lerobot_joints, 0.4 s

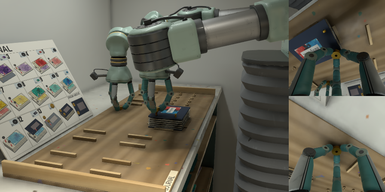R joints 86 7 -106 47 -108 90 -78, 638 -85 25, 0 0 -100, 1 -100 0, 22, tips 0 -20 147, 16 9 147, -16 9 147. L joints 75 22 -79 104 -144 122 132, 461 57 73, 0 0 -100, -6 100 0, 19, tips 0 17 146, 18 -9 147, -13 -9 146. Torso joints 337. Base. Camera 201 937 325, 31 -92 -23, -95 -32 0
{"right_j1.pos": 86.3, "right_j2.pos": 7.2, "right_j3.pos": -105.6, "right_j4.pos": 47.1, "right_j5.pos": -108.4, "right_j6.pos": 90.0, "right_j7.pos": -77.9, "right_grip.pos": 16, "right_thumb_x.pos": 0.0, "right_thumb_y.pos": -20.4, "right_thumb_z.pos": 146.7, "right_index_x.pos": 16.0, "right_index_y.pos": 9.3, "right_index_z.pos": 147.3, "right_middle_x.pos": -16.3, "right_middle_y.pos": 9.2, "right_middle_z.pos": 147.1, "left_j1.pos": 75.4, "left_j2.pos": 21.7, "left_j3.pos": -79.3, "left_j4.pos": 104.2, "left_j5.pos": -143.9, "left_j6.pos": 121.6, "left_j7.pos": 132.1, "left_grip.pos": 14, "left_thumb_x.pos": 0.0, "left_thumb_y.pos": 17.1, "left_thumb_z.pos": 146.3, "left_index_x.pos": 17.6, "left_index_y.pos": -9.0, "left_index_z.pos": 146.5, "left_middle_x.pos": -13.3, "left_middle_y.pos": -8.9, "left_middle_z.pos": 145.9, "t1.pos": 336.6, "forward.pos": 0.0, "left.pos": 0.0, "turn_left.pos": 0.0}

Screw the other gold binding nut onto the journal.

{"right_j1.pos": 86.3, "right_j2.pos": 7.2, "right_j3.pos": -105.6, "right_j4.pos": 47.1, "right_j5.pos": -108.4, "right_j6.pos": 90.0, "right_j7.pos": -77.9, "right_grip.pos": 4, "right_thumb_x.pos": 0.0, "right_thumb_y.pos": -13.9, "right_thumb_z.pos": 144.7, "right_index_x.pos": 6.6, "right_index_y.pos": 4.1, "right_index_z.pos": 142.9, "right_middle_x.pos": -6.9, "right_middle_y.pos": 4.1, "right_middle_z.pos": 142.7, "left_j1.pos": 75.3, "left_j2.pos": 21.3, "left_j3.pos": -79.4, "left_j4.pos": 104.2, "left_j5.pos": -144.1, "left_j6.pos": 121.7, "left_j7.pos": 132.5, "left_grip.pos": 3, "left_thumb_x.pos": 0.0, "left_thumb_y.pos": 13.1, "left_thumb_z.pos": 144.4, "left_index_x.pos": 8.9, "left_index_y.pos": -4.5, "left_index_z.pos": 143.1, "left_middle_x.pos": -7.1, "left_middle_y.pos": -6.5, "left_middle_z.pos": 143.8, "t1.pos": 336.6, "forward.pos": 0.2, "left.pos": 0.0, "turn_left.pos": 0.0}
